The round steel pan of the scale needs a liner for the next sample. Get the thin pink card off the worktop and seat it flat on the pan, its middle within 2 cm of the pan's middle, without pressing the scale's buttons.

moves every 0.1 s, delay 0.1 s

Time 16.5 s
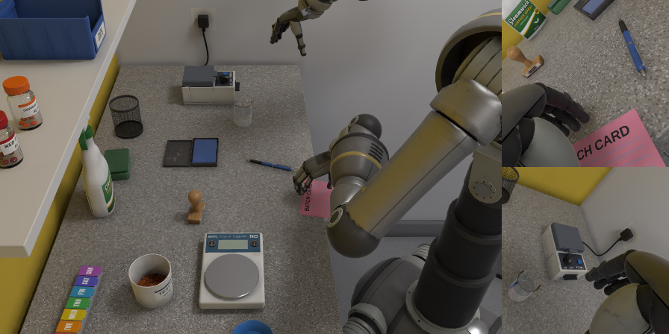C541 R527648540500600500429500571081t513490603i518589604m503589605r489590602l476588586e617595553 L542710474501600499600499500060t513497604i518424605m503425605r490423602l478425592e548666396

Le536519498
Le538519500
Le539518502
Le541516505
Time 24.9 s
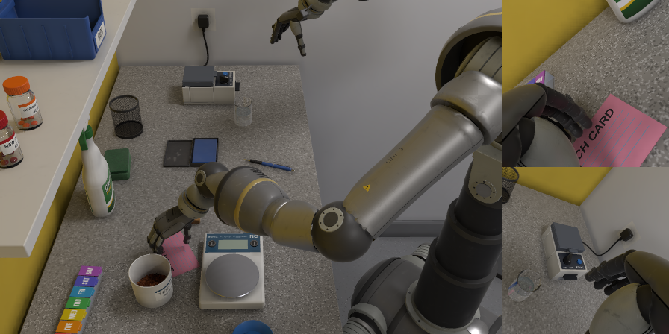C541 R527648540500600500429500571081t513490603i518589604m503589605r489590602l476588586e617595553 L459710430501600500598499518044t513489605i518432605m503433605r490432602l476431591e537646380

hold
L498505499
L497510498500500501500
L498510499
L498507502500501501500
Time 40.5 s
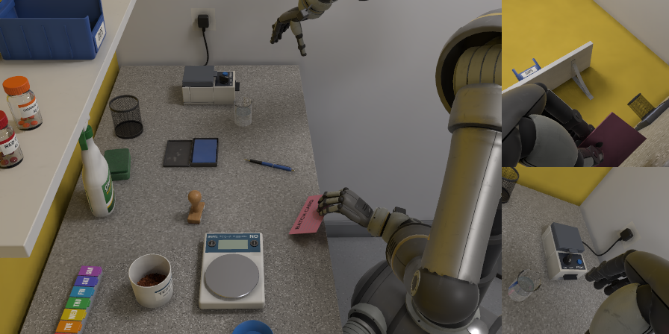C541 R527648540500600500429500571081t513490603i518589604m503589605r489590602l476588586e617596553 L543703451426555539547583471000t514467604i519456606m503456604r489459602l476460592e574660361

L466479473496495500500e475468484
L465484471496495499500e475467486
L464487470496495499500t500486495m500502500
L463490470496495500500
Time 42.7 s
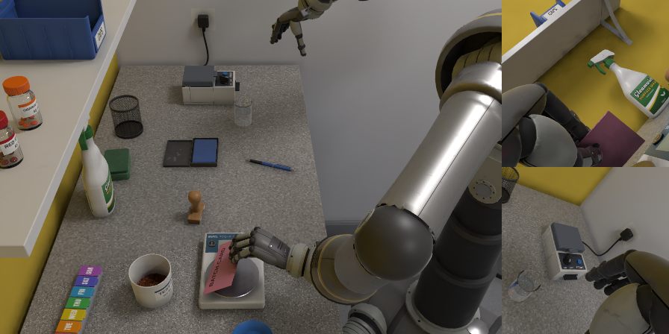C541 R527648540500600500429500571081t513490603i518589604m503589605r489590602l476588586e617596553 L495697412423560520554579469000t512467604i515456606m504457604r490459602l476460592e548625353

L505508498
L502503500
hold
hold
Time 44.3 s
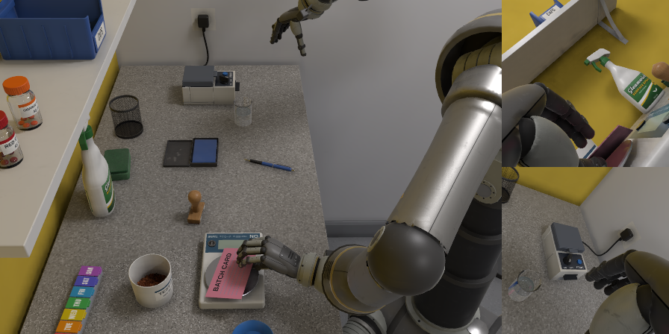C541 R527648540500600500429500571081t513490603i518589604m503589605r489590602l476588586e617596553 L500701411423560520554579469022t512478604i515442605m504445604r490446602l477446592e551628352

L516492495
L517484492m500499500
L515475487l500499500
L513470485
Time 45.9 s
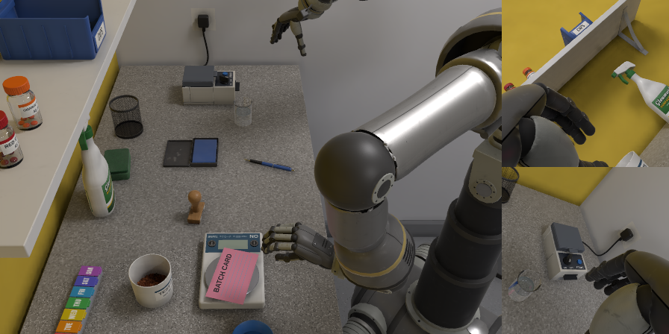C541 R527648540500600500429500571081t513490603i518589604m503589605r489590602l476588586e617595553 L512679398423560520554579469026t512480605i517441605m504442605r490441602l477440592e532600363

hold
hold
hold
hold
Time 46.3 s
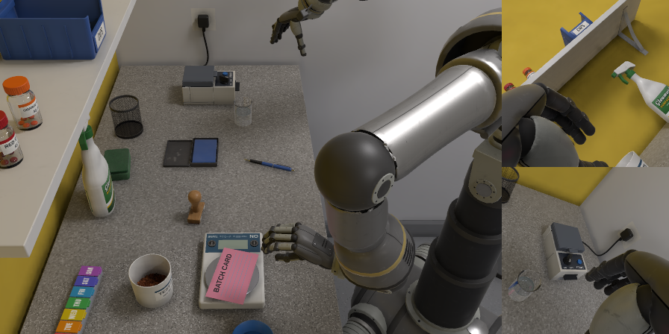C541 R527648540500600500429500571081t513490603i518589604m503589605r489590602l476588586e617595553 L512679398423560520554579469026t512480605i517441605m504442605r490441602l477440592e532600363

done
